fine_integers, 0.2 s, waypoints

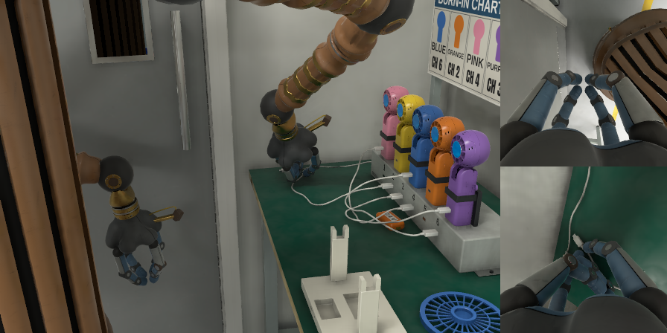R 684 267 818, 51 28 -81, -71 -40 -58, 0, tips 0 35 115, 12 0 179, -1 -7 140, -12 -1 179. L 205 281 670, 16 0 -99, 34 -94 6, 16, tips 0 18 179, 18 0 178, 0 -18 179, -17 0 178. Base. Camera -193 -755 1386, 52 76 -38, 81 -58 -4
68440,26699,81774,-22195,13052,-4226,0,0,3508,11458,1224,-24,17860,-55,-705,13958,-1211,-59,17878,20491,28080,67041,30558,5371,2406,1584,0,1751,17854,1752,4,17848,4,-1793,17888,-1736,3,17830,0,0,0

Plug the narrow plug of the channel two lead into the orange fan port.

68979,26883,81521,-22189,13056,-4235,0,0,3410,12114,1259,7,17855,48,-1317,12997,-1270,-21,17832,20485,28091,67032,30570,5372,2410,1574,0,1740,17848,1782,0,17863,5,-1777,17860,-1765,0,17844,-4,-6,1
